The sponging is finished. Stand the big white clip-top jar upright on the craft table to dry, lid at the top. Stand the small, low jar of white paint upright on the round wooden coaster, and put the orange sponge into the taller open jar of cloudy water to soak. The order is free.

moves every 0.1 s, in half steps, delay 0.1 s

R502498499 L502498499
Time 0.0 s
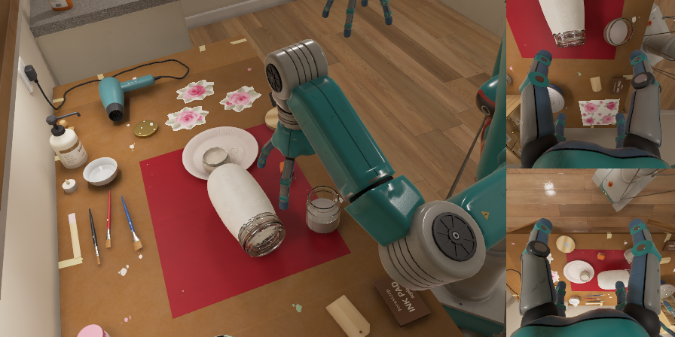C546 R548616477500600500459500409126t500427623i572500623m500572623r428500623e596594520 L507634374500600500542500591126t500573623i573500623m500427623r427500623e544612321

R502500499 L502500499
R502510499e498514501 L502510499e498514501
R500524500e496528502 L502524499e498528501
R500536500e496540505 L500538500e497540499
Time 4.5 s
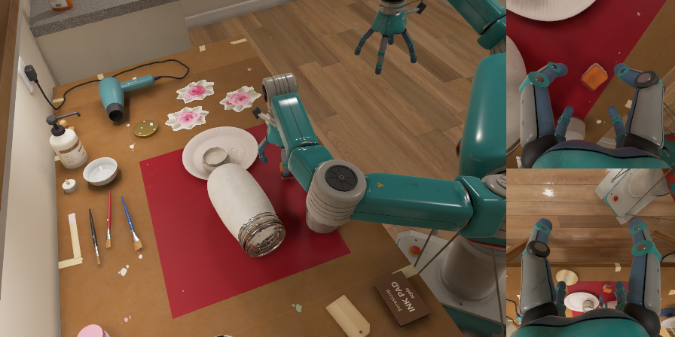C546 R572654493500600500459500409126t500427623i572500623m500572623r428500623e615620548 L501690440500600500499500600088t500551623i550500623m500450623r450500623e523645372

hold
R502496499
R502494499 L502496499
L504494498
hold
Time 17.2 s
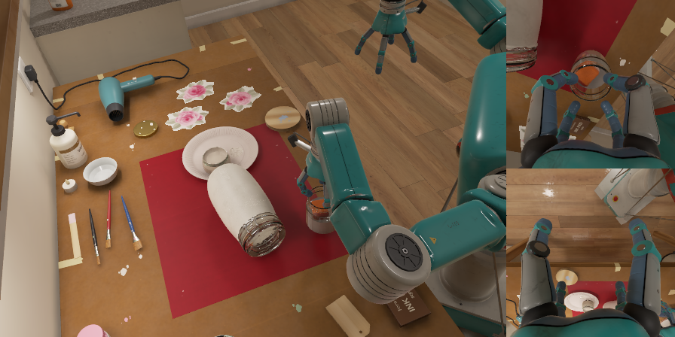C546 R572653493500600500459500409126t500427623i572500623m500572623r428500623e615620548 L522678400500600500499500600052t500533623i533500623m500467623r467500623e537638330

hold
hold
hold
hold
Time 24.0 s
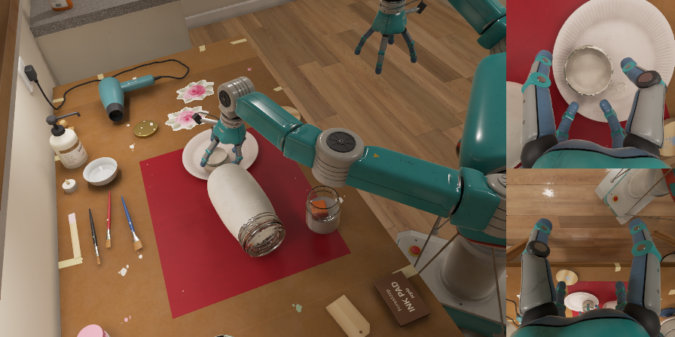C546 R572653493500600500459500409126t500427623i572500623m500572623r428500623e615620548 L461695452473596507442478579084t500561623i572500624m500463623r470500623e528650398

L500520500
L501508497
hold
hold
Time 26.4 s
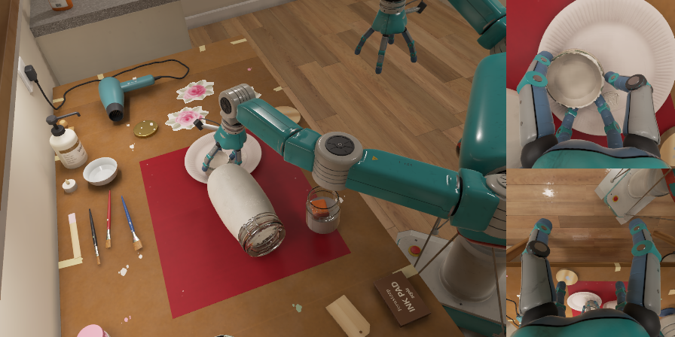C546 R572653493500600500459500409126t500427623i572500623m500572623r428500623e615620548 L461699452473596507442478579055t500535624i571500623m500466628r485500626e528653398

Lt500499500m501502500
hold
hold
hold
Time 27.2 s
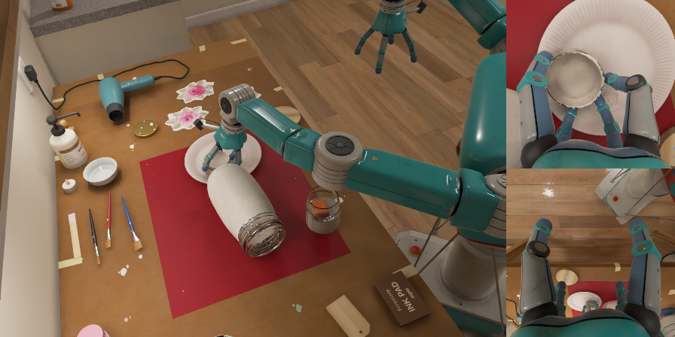C546 R572653493500600500459500409126t500427623i572500623m500572623r428500623e615620548 L461699452473596507442478579054t500533623i571500623m500466628r485500626e528653398

hold
hold
hold
hold
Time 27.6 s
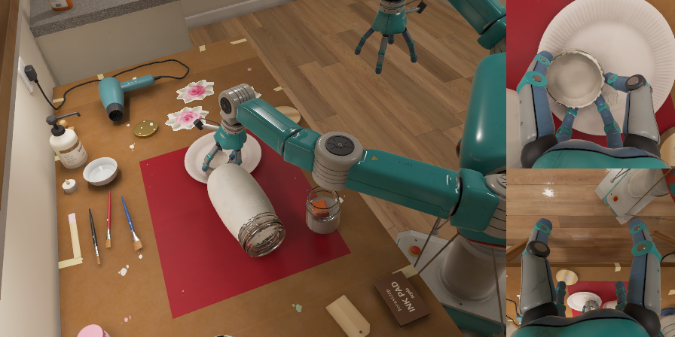C546 R572653493500600500459500409126t500427623i572500623m500572623r428500623e615620548 L461699452473596507442478579054t500533623i571500623m500466628r485500626e528653398

hold
hold
hold
hold
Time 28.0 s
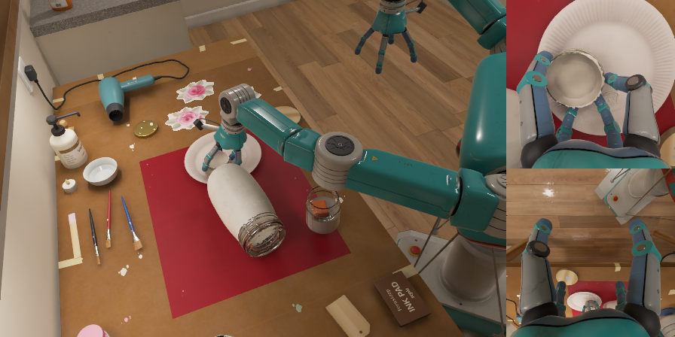C546 R572653493500600500459500409126t500427623i572500623m500572623r428500623e615620548 L461699452473596507442478579054t500533623i571500623m500466628r485500626e528653398

hold
hold
hold
hold
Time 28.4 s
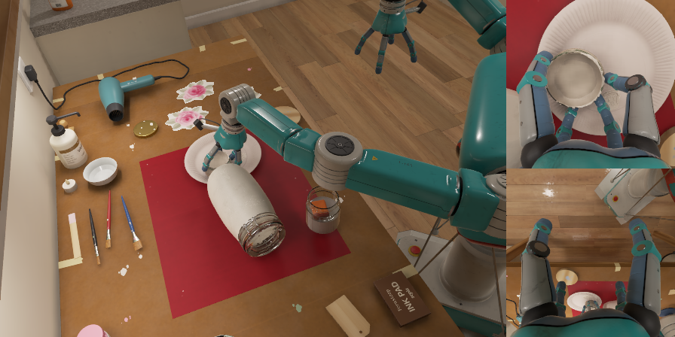C546 R572653493500600500459500409126t500427623i572500623m500572623r428500623e615620548 L461699452473596507442478579054t500533623i571500623m500466628r485500626e528653398

hold
hold
hold
hold
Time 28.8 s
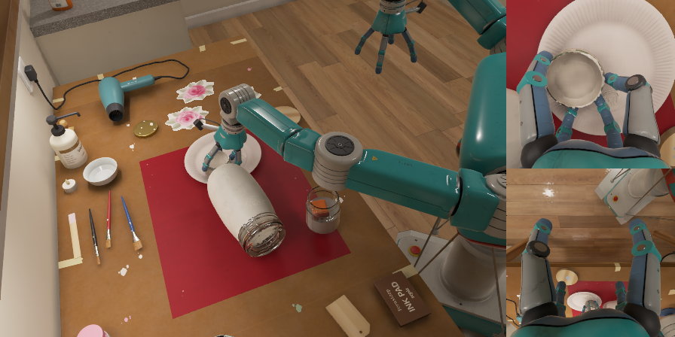C546 R572653493500600500459500409126t500427623i572500623m500572623r428500623e615620548 L461699452473596507442478579054t500533623i571500623m500466628r485500626e528653398

hold
hold
hold
hold
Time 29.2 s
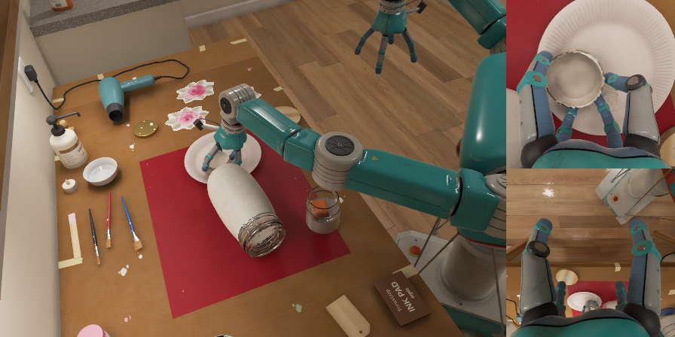C546 R572653493500600500459500409126t500427623i572500623m500572623r428500623e615620548 L461699452473596507442478579054t500533623i571500623m500466628r485500626e528653398

Lm500503500
Lm500504500
hold
Lm500504500
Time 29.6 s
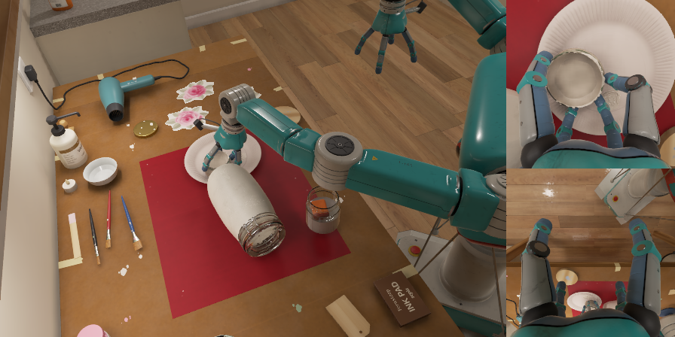C546 R572653493500600500459500409126t500427623i572500623m500572623r428500623e615620548 L461699452473596507442478579053t500533623i571500623m500467628r485500626e528653398

hold
hold
hold
hold
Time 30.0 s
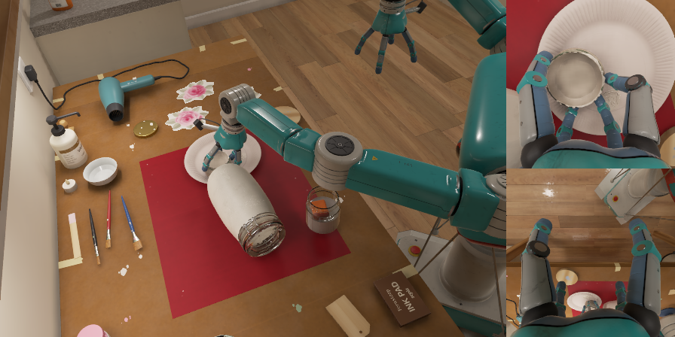C546 R572653493500600500459500409126t500427623i572500623m500572623r428500623e615620548 L461699452473596507442478579053t500533623i571500623m500467629r485500626e528653398

hold
hold
hold
hold
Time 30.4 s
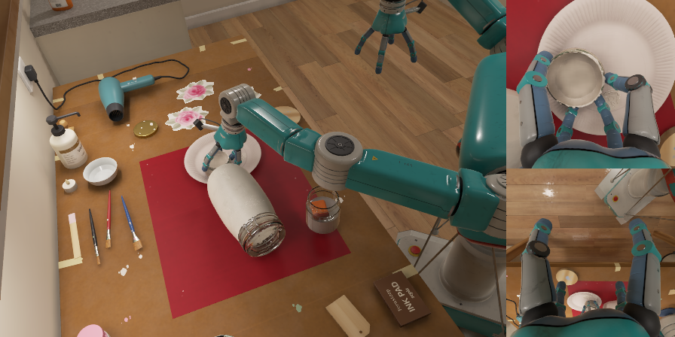C546 R572653493500600500459500409126t500427623i572500623m500572623r428500623e615620548 L461699452473596507442478579053t500533623i571500623m500467629r485500626e528653398

hold
hold
L503488501
L503480501
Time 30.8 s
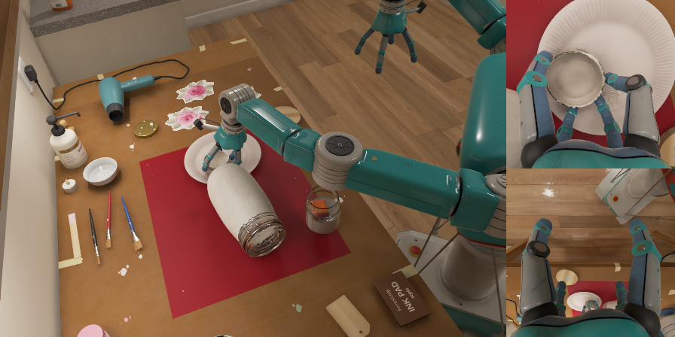C546 R572653493500600500459500409126t500427623i572500623m500572623r428500623e615620548 L461699452473596507442478579053t500533623i571500623m500467629r485500626e528653398

L504474498
L504474498
L502482499i495500502m501504500
Lt500499499m500502500
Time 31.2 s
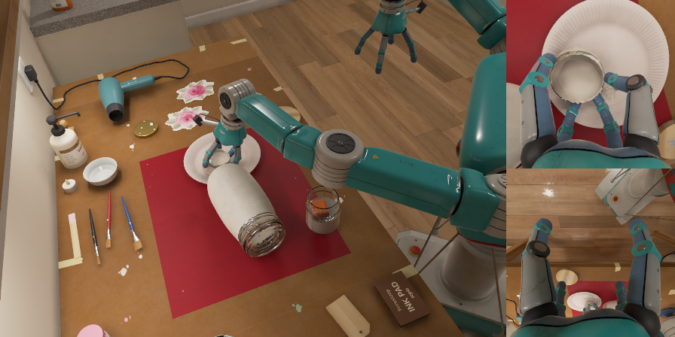C546 R572653493500600500459500409126t500427623i572500623m500572623r428500623e615620547 L462695452473596507442478579051t500534624i567500624m500469628r488500625e528651398

Lt500498499i495500501
L504494498t500497499m500503500
Lt500497499r505500499
Li496500501m500504500
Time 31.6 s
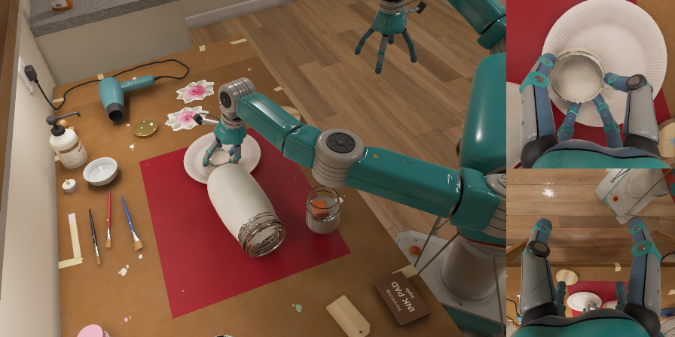C546 R572653493500600500459500409126t500427623i572500623m500572623r428500623e615620547 L462695452473596507442478579049t500533623i567500624m500470629r488500625e528650398

hold
hold
hold
hold
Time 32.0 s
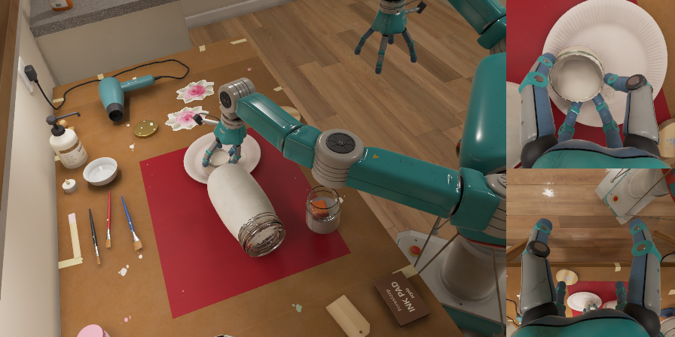C546 R572653493500600500459500409126t500427623i572500623m500572623r428500623e615620547 L462695452473596507442478579047t500533623i568500624m500472629r488500626e528650398

L500496500
L500500500
L503504501
L504506498
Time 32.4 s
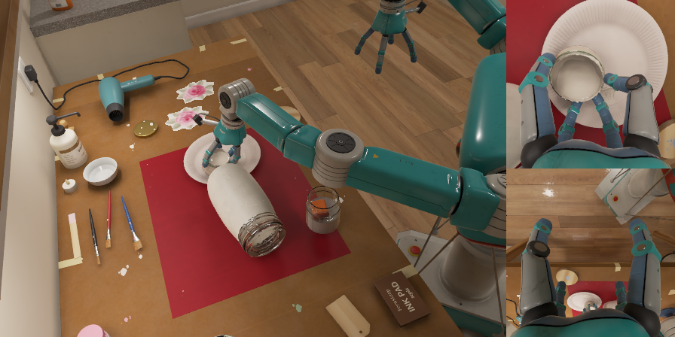C546 R572653493500600500459500409126t500427623i572500623m500572623r428500623e615620547 L462696452473596507442478579047t500533623i568500624m500473629r488500626e528650398

L501506497
L500510500
L502494499
Lt500501501i493500502r502500499
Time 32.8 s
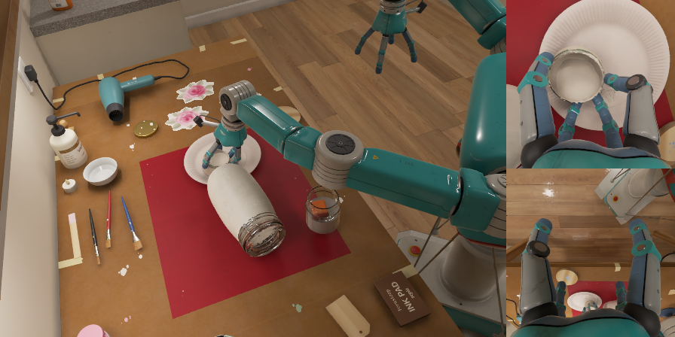C546 R572653493500600500459500409126t500427623i572500623m500572623r428500623e615620548 L462697452473596507442478579046t500532622i570500623m500473629r490500625e528651398

Lt500502502m500502500
Lt500503503m500503500r504500499
Li494500502r505500498
Lt500501500m500504500r506500498
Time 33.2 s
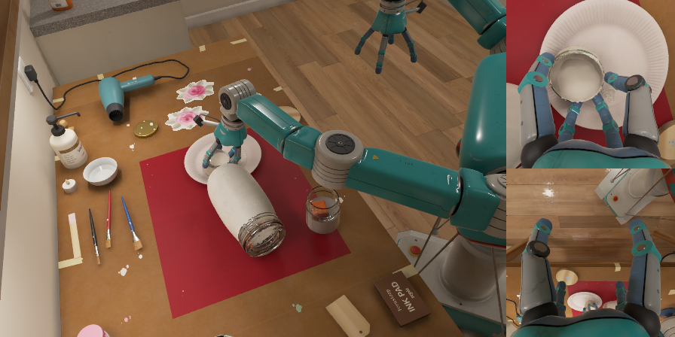C546 R572653493500600500459500409126t500427623i572500623m500572623r428500623e615620548 L462696452473596507442478579048t500535625i569500624m500473629r489500626e528651398

Lt500499499
hold
hold
hold
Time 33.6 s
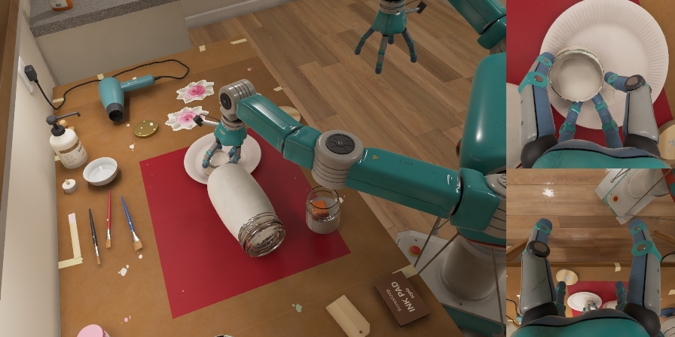C546 R572653493500600500459500409126t500427623i572500623m500572623r428500623e615620547 L462696452473596507442478579047t500534624i569500624m500474630r490500626e528651398

hold
L502498499i497500501m500502500r503500499
Li500500501m500499500r501500500
Lt500502500i502500500m500498500r498500500
